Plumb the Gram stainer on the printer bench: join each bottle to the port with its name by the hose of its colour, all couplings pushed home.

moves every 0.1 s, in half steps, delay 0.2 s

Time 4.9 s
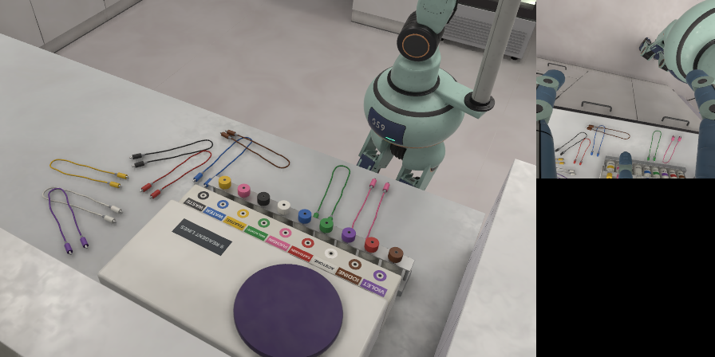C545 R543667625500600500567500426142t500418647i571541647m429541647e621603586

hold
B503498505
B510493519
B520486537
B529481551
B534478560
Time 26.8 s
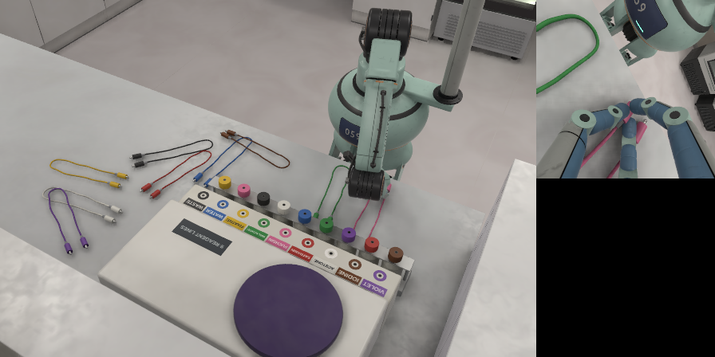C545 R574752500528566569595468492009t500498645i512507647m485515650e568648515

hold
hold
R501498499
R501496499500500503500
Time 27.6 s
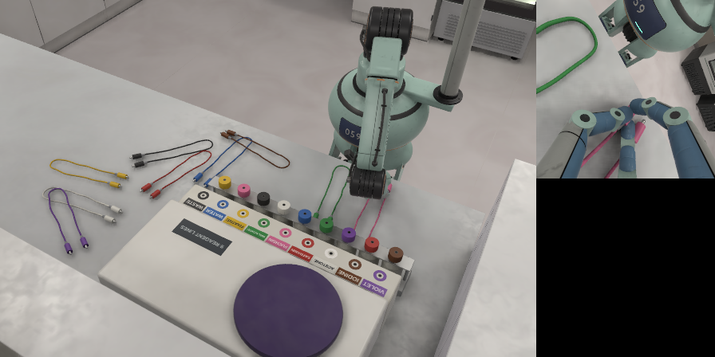C545 R574751500527567569595469492010t500501641i512508647m480514651e568647515

R500484500t500482508
R501486501t500485506
R501486501t500499501
R500490500t500508497
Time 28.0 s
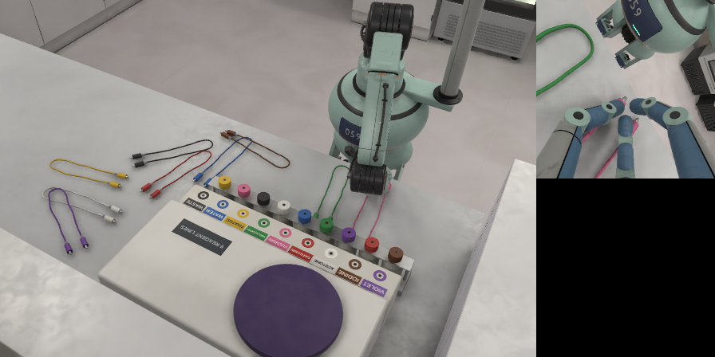C545 R574748500527567569595469493011t500487648i512507647m487507648e569645517

R500504500t500512495
Rt500508496
hold
Rt500502499
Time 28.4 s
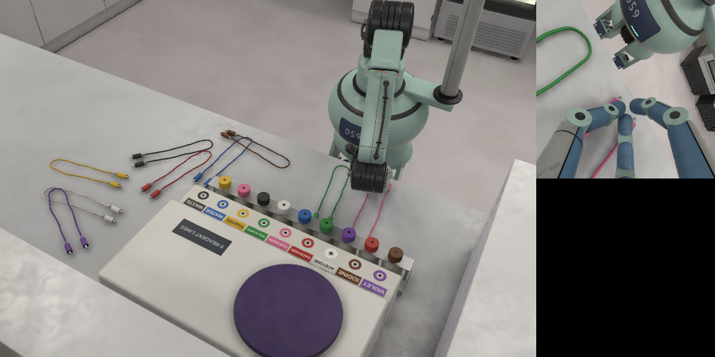C545 R574747500527567569595469492006t500493646i512507647m489506647e569644517

hold
R500500500501502501500t500486502i504502499m495504499
R500500500503506506500t500485502i506503499m494504499
R500498500503510511500
R500496500506516517500
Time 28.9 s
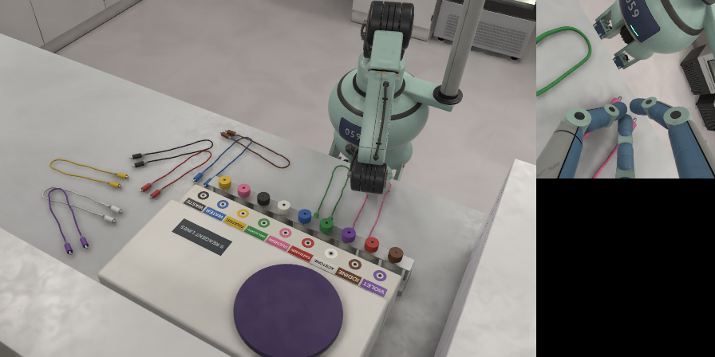C545 R574747500527566570595470491011t500489646i513508646m487507647e569644517

R500496500510522521500
R500496500510524524500
R500496500509522522500
R499496501509522522500
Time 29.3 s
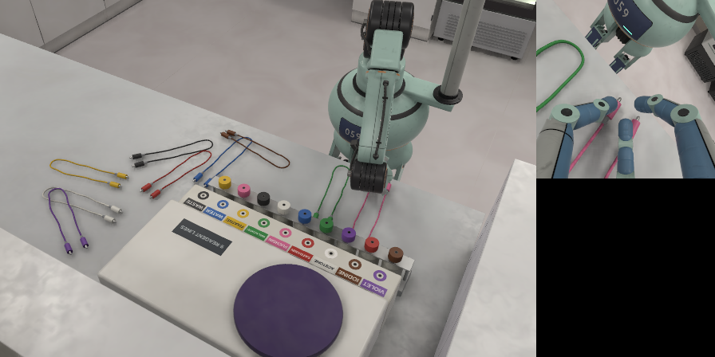C545 R574746500527566570596485477023t500480647i518510646m483510646e569644517

R499498501509524522500
R499498501510524524500
R500498500512522522500
R500498500510522521500
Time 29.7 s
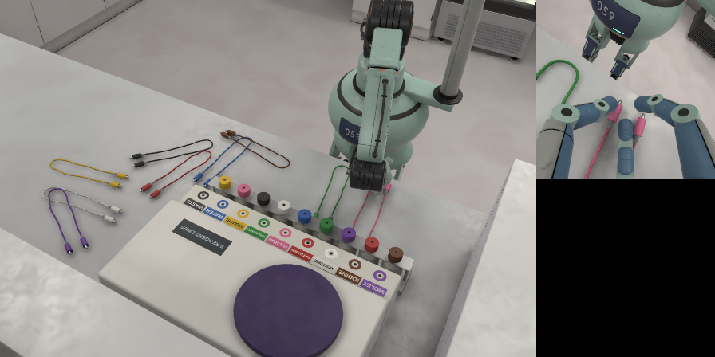C545 R574746500528567569591503460024t500480647i518510646m483510646e569643518

R500498500509522522500
R500498500509522522500
R500500500509522522500
R500500500509522522500
